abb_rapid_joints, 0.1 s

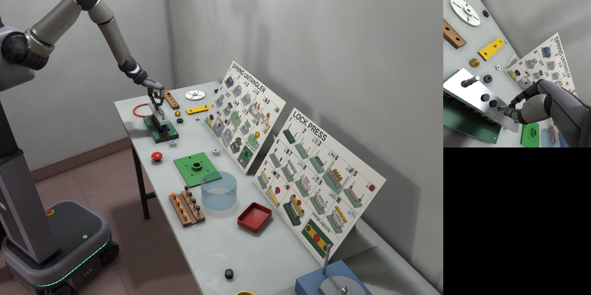R joints 142 28 -20 119 46 32 -44, 406 -417 133, -12 -16 -98, 71 -71 3, 3, tips 13 29 105, 13 50 106, 5 37 56, -8 35 50. Torso joints 811. Base. Camera -590 -1481 887, 66 49 -57, 59 -81 -2
MoveAbsJ [141.8,28.1,-20.3,118.7,46.4,31.6,-44.2], vmax, fine, tool0;
g_MoveTo 2.6;
Set_thumb [12.9,28.5,104.8];
Set_index [13.0,50.4,105.9];
Set_middle [5.3,37.1,55.9];
Set_ring [-8.2,35.0,49.6];
Set_torso [811.3];
Set_base [0.0,0.0,0.0];

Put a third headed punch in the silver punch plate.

MoveAbsJ [140.4,29.3,-19.5,118.2,45.1,32.7,-43.4], vmax, fine, tool0;
g_MoveTo 0.0;
Set_thumb [13.4,36.5,102.7];
Set_index [14.0,43.0,103.6];
Set_middle [5.3,37.1,56.4];
Set_ring [-8.2,34.9,49.8];
Set_base [-0.1,0.0,0.0];
